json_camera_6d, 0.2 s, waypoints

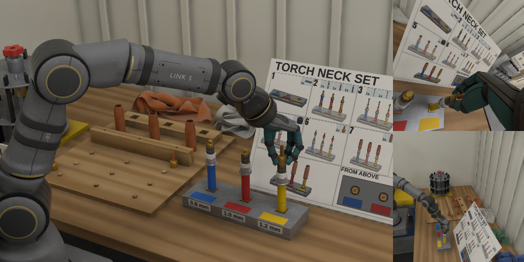R 169 54 1306, 3 90 44, 93 -18 31, 10, tips 12 28 105, 18 51 106, 3 51 105. Base. Camera 792, -5 -89 -45
{"arm": {"position": [0.169, 0.054, 1.306], "rotation": [-0.354, -0.405, 0.843, 0.935, -0.182, 0.306], "gripper": 0.010, "thumb": [0.012, 0.028, 0.105], "index": [0.018, 0.051, 0.106], "middle": [0.003, 0.051, 0.105]}, "base": [0.000, 0.000, 0.000]}

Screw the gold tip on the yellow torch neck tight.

{"arm": {"position": [0.170, 0.053, 1.307], "rotation": [0.240, -0.447, 0.862, 0.970, 0.070, -0.234], "gripper": 0.000, "thumb": [0.015, 0.041, 0.101], "index": [0.017, 0.043, 0.103], "middle": [0.003, 0.046, 0.104]}, "base": [0.000, 0.000, 0.000]}
